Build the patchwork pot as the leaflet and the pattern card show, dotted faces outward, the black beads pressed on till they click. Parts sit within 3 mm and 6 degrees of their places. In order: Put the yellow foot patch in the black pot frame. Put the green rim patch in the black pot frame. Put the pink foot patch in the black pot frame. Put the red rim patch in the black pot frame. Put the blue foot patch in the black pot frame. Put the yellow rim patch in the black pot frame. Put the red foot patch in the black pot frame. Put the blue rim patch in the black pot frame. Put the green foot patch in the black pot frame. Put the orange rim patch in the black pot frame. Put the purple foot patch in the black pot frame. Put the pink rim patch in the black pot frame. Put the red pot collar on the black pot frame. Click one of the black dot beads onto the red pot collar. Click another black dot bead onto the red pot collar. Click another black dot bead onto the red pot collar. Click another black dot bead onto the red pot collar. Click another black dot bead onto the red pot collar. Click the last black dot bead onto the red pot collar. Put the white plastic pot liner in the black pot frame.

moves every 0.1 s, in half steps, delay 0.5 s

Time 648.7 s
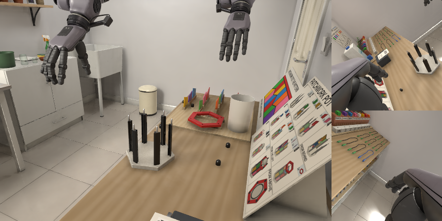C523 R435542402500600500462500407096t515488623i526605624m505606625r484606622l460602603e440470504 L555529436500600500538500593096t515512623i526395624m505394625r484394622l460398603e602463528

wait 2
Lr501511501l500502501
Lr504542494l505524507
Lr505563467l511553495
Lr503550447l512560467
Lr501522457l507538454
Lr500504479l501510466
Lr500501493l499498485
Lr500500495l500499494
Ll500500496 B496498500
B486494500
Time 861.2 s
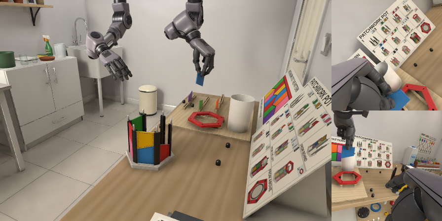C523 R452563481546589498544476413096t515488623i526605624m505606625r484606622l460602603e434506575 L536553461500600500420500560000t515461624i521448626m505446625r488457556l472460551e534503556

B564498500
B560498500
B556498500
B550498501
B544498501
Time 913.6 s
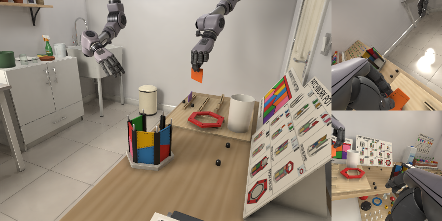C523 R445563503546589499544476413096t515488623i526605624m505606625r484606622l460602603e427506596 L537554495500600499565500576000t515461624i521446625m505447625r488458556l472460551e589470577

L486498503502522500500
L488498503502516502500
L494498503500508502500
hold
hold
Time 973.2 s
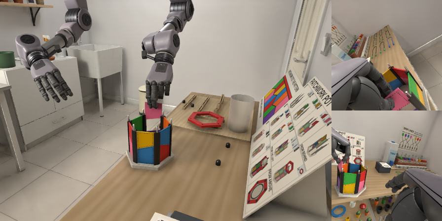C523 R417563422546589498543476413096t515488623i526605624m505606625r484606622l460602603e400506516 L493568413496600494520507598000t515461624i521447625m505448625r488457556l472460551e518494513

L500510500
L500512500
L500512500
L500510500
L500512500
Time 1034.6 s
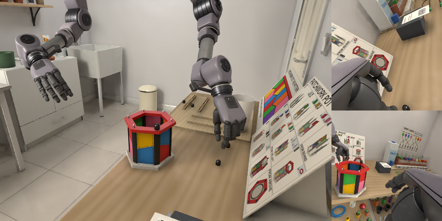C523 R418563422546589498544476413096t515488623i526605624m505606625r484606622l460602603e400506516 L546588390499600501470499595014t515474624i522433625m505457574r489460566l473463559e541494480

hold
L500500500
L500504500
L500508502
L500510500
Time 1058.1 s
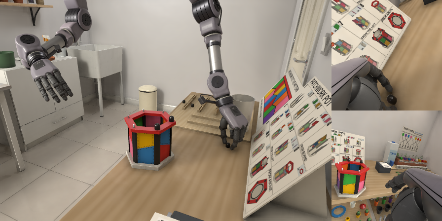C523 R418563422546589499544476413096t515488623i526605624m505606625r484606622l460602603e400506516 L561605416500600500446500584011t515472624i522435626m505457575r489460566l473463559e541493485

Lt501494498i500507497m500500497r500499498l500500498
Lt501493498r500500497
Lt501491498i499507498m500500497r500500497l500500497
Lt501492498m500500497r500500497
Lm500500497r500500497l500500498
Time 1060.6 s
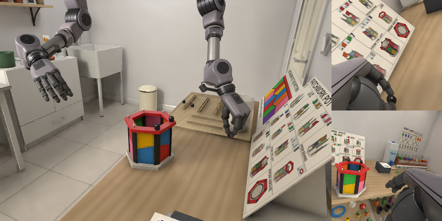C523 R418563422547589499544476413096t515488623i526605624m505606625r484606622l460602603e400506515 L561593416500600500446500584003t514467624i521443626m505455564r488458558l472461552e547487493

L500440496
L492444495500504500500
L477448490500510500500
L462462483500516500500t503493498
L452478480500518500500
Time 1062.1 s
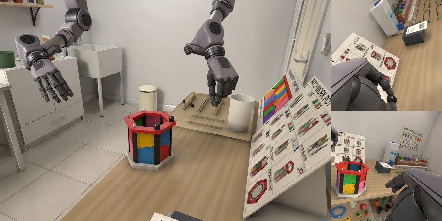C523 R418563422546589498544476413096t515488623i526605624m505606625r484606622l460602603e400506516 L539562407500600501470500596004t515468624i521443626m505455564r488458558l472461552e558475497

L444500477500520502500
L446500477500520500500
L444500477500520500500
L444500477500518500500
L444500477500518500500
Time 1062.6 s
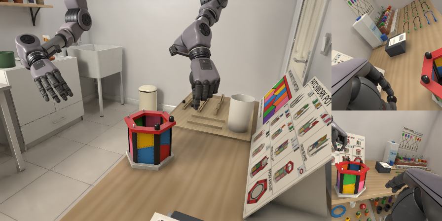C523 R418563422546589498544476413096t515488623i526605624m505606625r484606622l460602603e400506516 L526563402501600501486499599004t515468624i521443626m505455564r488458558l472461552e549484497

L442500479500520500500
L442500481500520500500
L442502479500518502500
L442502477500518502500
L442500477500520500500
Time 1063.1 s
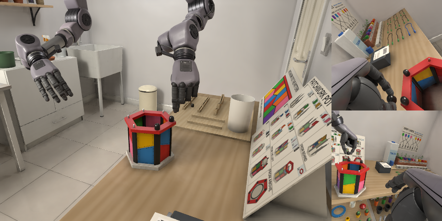C523 R418563422546589498544476413096t515488623i526605624m505606625r484606622l460602603e400506516 L509563395500600500506500600004t516468624i521443626m505455564r488458558l472461552e533496494

L444498479502520500500
L450500480500516500500
L461502485500512500500
L471500488500510500500
L483500491500508502500
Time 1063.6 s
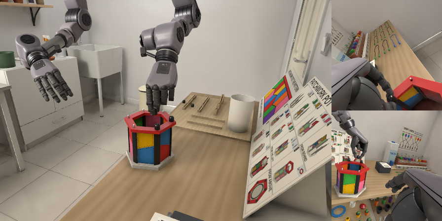C523 R418563422546589498544476413096t515488623i526605624m505606625r484606622l460602603e400506516 L493563389500600500525500597004t516468624i521443626m505455564r488458558l472461552e519502489

L494500497
hold
hold
hold
L500502502500500498500t500493498i499507498
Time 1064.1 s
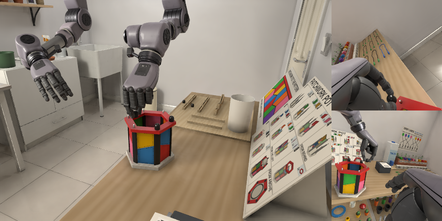C523 R418563422546589498544476413096t515488623i526605624m505606625r484606622l460602603e400506516 L482563385501600501537499593004t516468624i521443626m505455564r488458558l472461552e511505485

L500506502498500496500
L500508502498498496500
L500508500498498496500
L498508500496500496500
L498508500496500496500
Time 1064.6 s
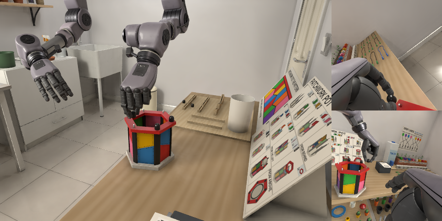C523 R418563422546589499544476413096t515488623i526605624m505606625r484606622l460602603e400506516 L481563385500600501538499592004t516468624i521443626m505455564r488458558l472461552e511505484

L500508502t503493498
L500508500498500498500
L500506500
L500506500
L500506500
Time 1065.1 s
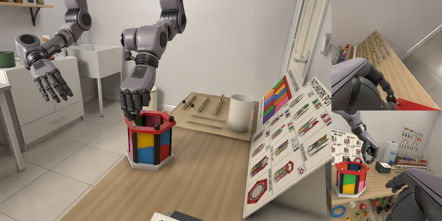C523 R418563422546589499544476413096t515488623i526605624m505606625r484606622l460602603e400506516 L481565385504600498538501593003t514467624i521443626m505455564r488458558l472461552e508505485

L500506500
L500506500
L500506500
L500504500
hold
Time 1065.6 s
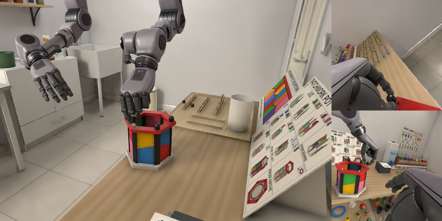C523 R418563422546589499544476413096t515488623i526605624m505606625r484606622l460602603e400506516 L481567385505600497538501593003t515467624i521442626m505455564r488458558l472461552e507505486

hold
hold
hold
hold
hold
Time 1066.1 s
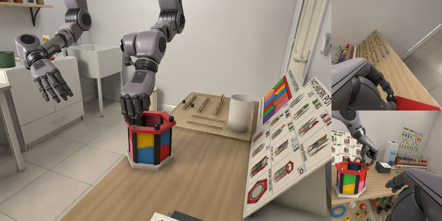C523 R418563422546589499544476413096t515488623i526605624m505606625r484606622l460602603e400506516 L481568385505600497538501593003t515467624i521442626m505455564r488458558l472461552e507505485

hold
L500502500
hold
L500504500
hold
L500502500
L500504500
hold
L498504502t501494499
hold
L500502500
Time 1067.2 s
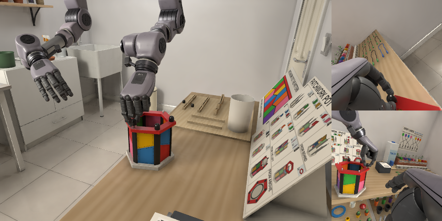C523 R418563422546589499544476413096t515488623i526605624m505606625r484606622l460602603e400506516 L481569385505600497538501593003t515467624i521442626m505455564r488458558l472461552e507505485

L502504500
hold
L502502500
L500502500
L500504500
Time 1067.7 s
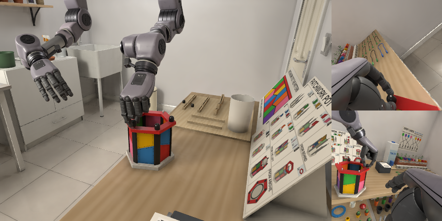C523 R418563422546589499544476413096t515488623i526605624m505606625r484606622l460602603e400506516 L481570385505600497538501593003t515467624i521443626m505455564r488458558l472461552e507505485

L500504500
hold
L500504500
hold
L500506500
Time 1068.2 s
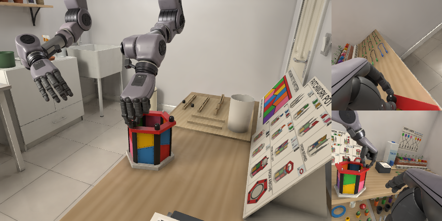C523 R418563422546589499544476413096t515488623i526605624m505606625r484606622l460602603e400506516 L481571385505600497538501593003t515467624i521443626m505455564r488458558l472461552e507505485

L500500500
hold
Lt500493498i499507497
hold
hold
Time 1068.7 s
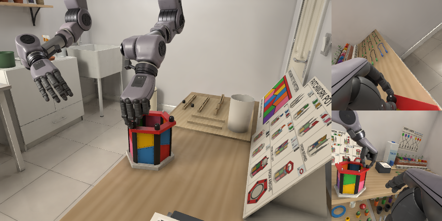C523 R418563422546589499544476413096t515488623i526605624m505606625r484606622l460602603e400506516 L481571385505600497538501593004t515468624i521443626m505455564r488458558l472461552e506505485

hold
hold
hold
hold
L502498500
L502496500
hold
hold
hold
L502496500
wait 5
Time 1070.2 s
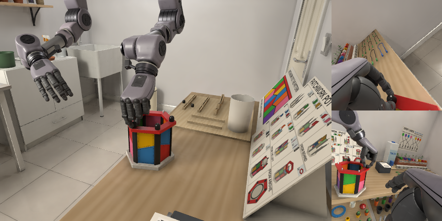C523 R418563422546589499544476413096t515488623i526605624m505606625r484606622l460602603e400506516 L481571385505600497538501593001t515466624i521445625m505455564r488458558l472461552e507505485

hold
Lt502494499
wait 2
Lt501497499i500503499
Lt499500500i500501500
Lt499501500i500499500
hold
Lt500501499i500500499
Lt500501500i500499500
Lt500505500i500495500m500500501
Lt500507500i501490500m500501505r500501504l500501503
Lt501505500i501492500m500500506r500501505l500501505
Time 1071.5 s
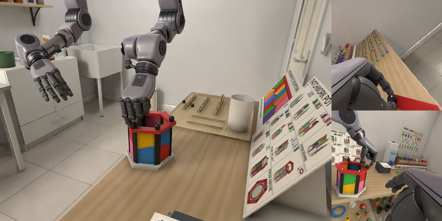C523 R418563422546589499544476413096t515488623i526605624m505606625r484606622l460602603e400506516 L481571385505600497538501593003t515467625i521443626m505455564r488458558l472461552e507505485

Lm500500506r500502506
Lm500500505r500501505l500501504
hold
hold
Lm500500501
hold
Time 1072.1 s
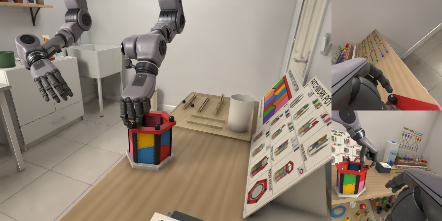C523 R418563422546589499544476413096t515488623i526605624m505606625r484606622l460602603e400506516 L481571385505600497538501593014t515474624i522434625m505456570r489459562l473462556e507505485

hold
L498488500
L498476500
L498474500
L500476500
L506474505500492502500
L515474515502482504500
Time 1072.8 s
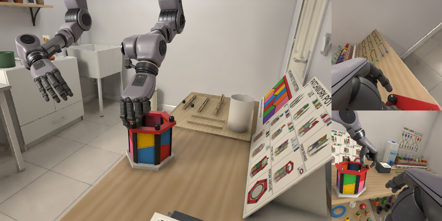C523 R418563422546589499544476413096t515488623i526605624m505606625r484606622l460602603e400506516 L481571385505600497538501593014t515474624i522433625m505456574r489460566l473463559e507505485

L526480528502476504500
L537490537502472504500
L542498541502470504500
L541502539500470504500
L541504539500470504500
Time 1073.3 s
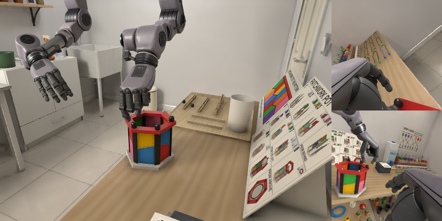C523 R418563422546589498544476413096t515488623i526605624m505606625r484606622l460602603e400506515 L482563386504600497534501594014t515474624i522433625m505456574r489460566l473463559e508505488

L542504541500470504500
L542504541500470504500
L540502541500470504500
L540502541500470504500
L542502541500470504500
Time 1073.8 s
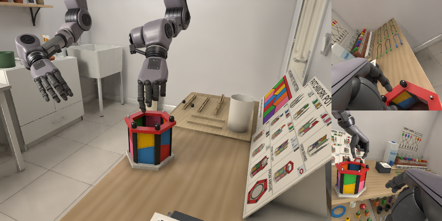C523 R418563422547588499544476413096t515488623i526605624m505606625r484606622l460602603e400506515 L492561396500600499507501600014t515474624i522433625m505456574r489460566l473463559e515500499

L544504540498470504500
L544506540498470504500
L540504543498470504500
L538500543498470502500
L540500543498470502500
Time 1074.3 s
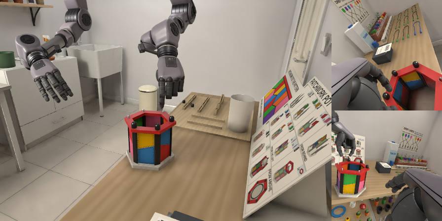C523 R418563422547588499544476413096t515488623i526605624m505606625r484606622l460602603e400506515 L503562407496600499478500598014t515474624i522433625m505456574r489460566l473463559e522494509

L540502541498470504500
L540504543498470504500
L536508543498470504500
L522520540498470502500
L505534534498470502500
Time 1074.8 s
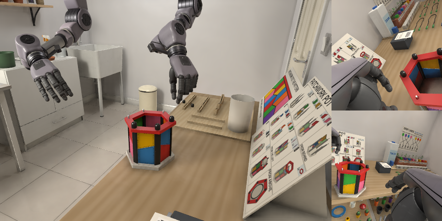C523 R418563422547588499544476413096t515488623i526605624m505606625r484606622l460602603e400506515 L513563417493600496454500589014t515474624i522433625m505456574r489460566l473463559e528489516

L486544523496470502500
L477548510496470502500
L470548505496470504500
L466546505496470502500
L466546505496470502500
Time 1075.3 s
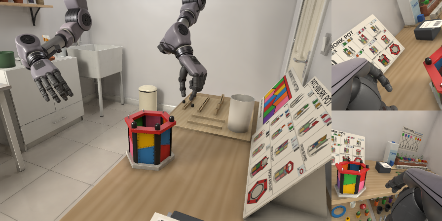C523 R418563422547588499544476413096t515488623i526605624m505606625r484606622l460602603e400506515 L523566430491599491429500570014t515474624i522433625m505456574r489460566l473463559e529483522

L462546501496470502500
L462540497496470502500
L457536494496472502500
L455532492498478502500
L453530490500484500500
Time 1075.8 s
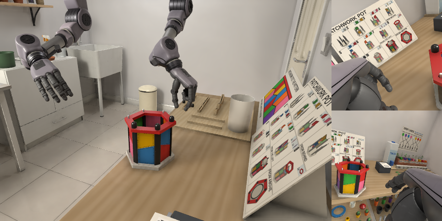C523 R418563422546589498544476413096t515488623i526605624m505606625r484606622l460602603e400506516 L516579432492599485412500547014t515474624i522433625m505456574r489460566l473463559e512491519

L455528490500492500500
L461524493
L471518494
L479514494
hold
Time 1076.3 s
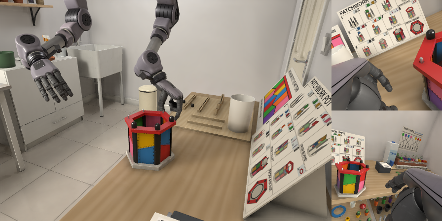C523 R418563422546589498544476413096t515488623i526605624m505606625r484606622l460602603e400506516 L504589431494598480403499524014t515474624i522433625m505456574r489460566l473463559e498498511

L496502500
hold
L500500500
hold
hold
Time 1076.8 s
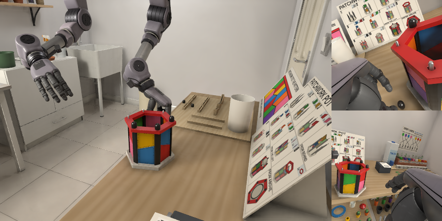C523 R418563422546589498544476413096t515488623i526605624m505606625r484606622l460602603e400506516 L496594429495598480402499522014t515474624i522433625m505456574r489460566l473463559e493500507

L500502500
L502506498500498500500
L502510496
L501510494
L502510496
L502510496
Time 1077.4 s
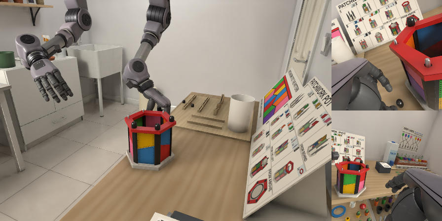C523 R418563422546589499544476413096t515488623i526605624m505606625r484606622l460602603e400506516 L496595429495598480402499522014t515474624i522433625m505456574r489460566l473463559e493500507

L502510496
L501510494
L503510494
L504510496
L502510498
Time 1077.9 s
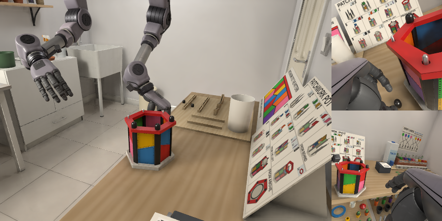C523 R418563422546589498544476413096t515488623i526605624m505606625r484606622l460602603e400506516 L496597428495598480402499521014t515474624i522433625m505456574r489460566l473463559e493501504

L500510500
L500508500
L500508500
L500508500
L500506500
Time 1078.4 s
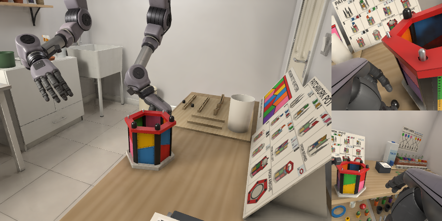C523 R418563422546589499544476413096t515488623i526605624m505606625r484606622l460602603e400506516 L497600427495598480402499521014t515474624i522433625m505456574r489460566l473463559e493502501

L500506500
L500508502
L500508500
L500508498
L500508498
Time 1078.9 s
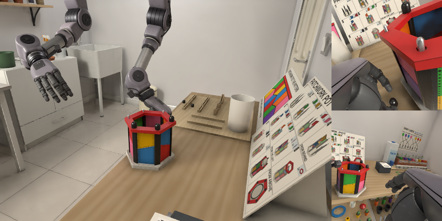C523 R418563422546589499544476413096t515488623i526605624m505606625r484606622l460602603e400506516 L497602426495598480402499521014t515474624i522433625m505456574r489460566l473463559e493503499

L500506500
L500504502
L500504502
hold
hold
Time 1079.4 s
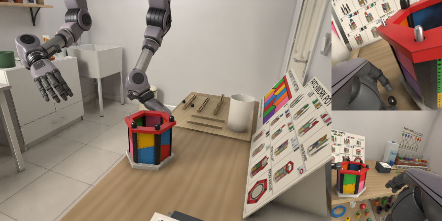C523 R418563422546589498544476413096t515488623i526605624m505606625r484606622l460602603e400506516 L497604426495598480402499521014t515474624i522433625m505456574r489460566l473463559e493503498

hold
Lt500497500i500502500
Lt500495500i500504500
hold
Lt500496500i500504500
Lt500496500i500504500
Lt500496500i500504500
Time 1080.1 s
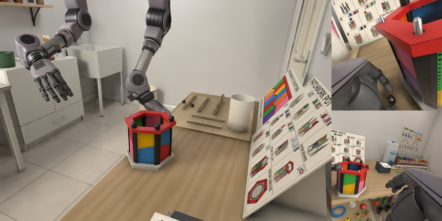C523 R418563422546589499544476413096t515488623i526605624m505606625r484606622l460602603e400506516 L497605427495598480402499521014t515474624i522433625m505456574r489460566l473463559e493503497

Lt500496500i500504500
Lt500499499i500502499
Lt500494498i499506498m500500498r500500499l500500499
Lt501493498m500500497r500500497l500500497
Lm500500497
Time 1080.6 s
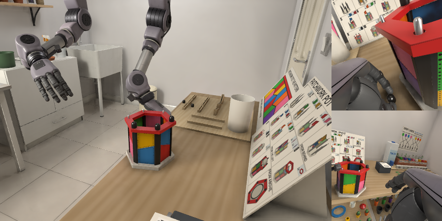C523 R418563422546589499544476413096t515488623i526605624m505606625r484606622l460602603e400506516 L497605427495598480402499521005t515467624i522439625m505456574r489460566l473463559e493503497

Li499506498m500500497r500500497
Lm500500497r500500497l500500498
Lm500500497l500500498
Lm500500497r500500497l500500498
hold
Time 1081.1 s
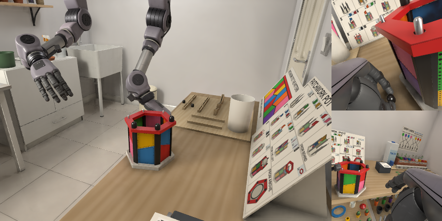C523 R418563422546589499544476413096t515488623i526605624m505606625r484606622l460602603e400506516 L497605427495598480402499521003t515466624i522440625m505456571r489460563l473463557e493503497

Lm500500497r500499498l500499498
L502498500
L502492500
L502484502m500499499r500499499l500499499
L501478506
L501474506498500498500
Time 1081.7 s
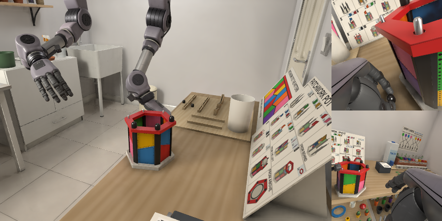C523 R418563422546589499544476413096t515488623i526605624m505606625r484606622l460602603e400506516 L497605427495598480402499521003t515466624i522440625m505456567r489460559l473463554e493503497

L501474506
L500476504500500500500
L500482504
L502484504
L504482504
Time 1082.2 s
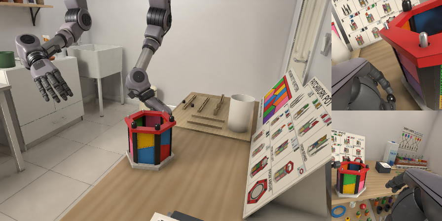C523 R418563422547589499544476413096t515488623i526605624m505606625r484606622l460602603e400506516 L497602427495598480402499521003t515466624i522440625m505455564r488458557l473461552e494502500

L504476506500506500500
L504472506500514500500
L505472508500524500500
L506472505500532500500
L508472505498534500500
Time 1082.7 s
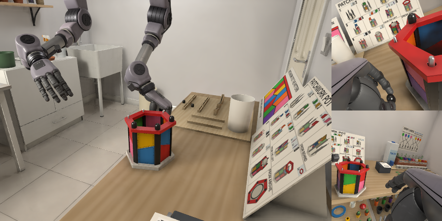C523 R418563422546589499544476413096t515488623i526605624m505606625r484606622l460602603e400506516 L498596428495598480402500521003t515466624i522440625m505455564r488458557l473461552e494500505

L508472505498534500500
L508472505500536500500
L508472503500536500500
L508470501500534500500
L506470501500534500500
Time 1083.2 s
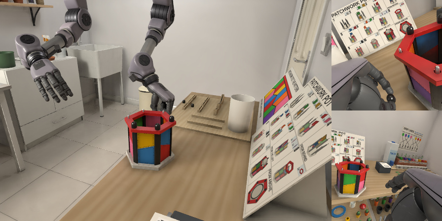C523 R418563422547588499544476413096t515488623i526605624m505606625r484606622l460602603e400506516 L499588430491598481408500540003t515466624i522440625m505455564r488458557l473461552e499496515

L506470501500534500500
L506470499498534500500
L506470497498536500500
L506470496500536500500
L506470496500534500500
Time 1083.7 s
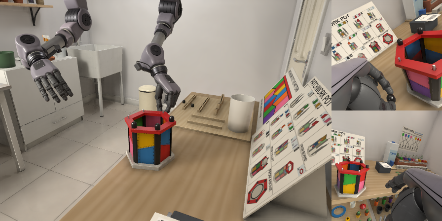C523 R418563422547588499544476413096t515488623i526605624m505606625r484606622l460602603e400506515 L501580431486598485426500568003t515466624i522440625m505455564r488458557l473461552e508490523

L505470494500534500500
L505470492500534500500
L505472488500534500500t502494498i499507498l500499500
L503476484500536500500
L502480476502536500500
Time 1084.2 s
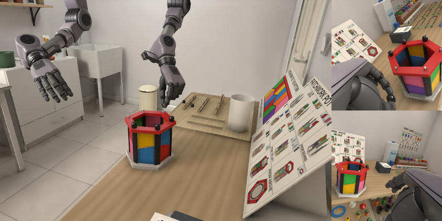C523 R418563422547588499544476413096t515488623i526605624m505606625r484606622l460602603e400506515 L502572431483598490450500587003t515466624i522440625m505455564r488458557l473461552e516486526

L500484472502534500500
L497488468500534500500
L495494468500536500500
L495498468500536500500
L495500468500536500500
